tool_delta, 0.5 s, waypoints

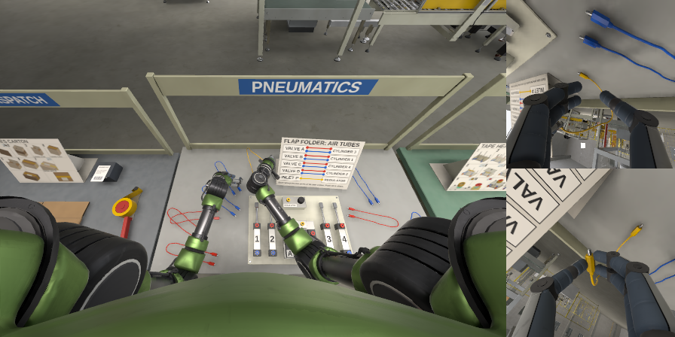R 67 773 483, 3 77 64, -65 50 -57, 8, tips 0 -12 145, 12 12 146, -12 12 146. L -93 824 413, 49 76 43, -77 14 63, 26, tips 0 22 145, 12 -21 146, -12 -21 146. Base. Head 0 60. Camera 937, 0 87 50, 100 0 0

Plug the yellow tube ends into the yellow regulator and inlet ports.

R468443400546478438492t500515494i500488495m500488495 L464470507496489514501t500500500i500500500m500500500 B500500500
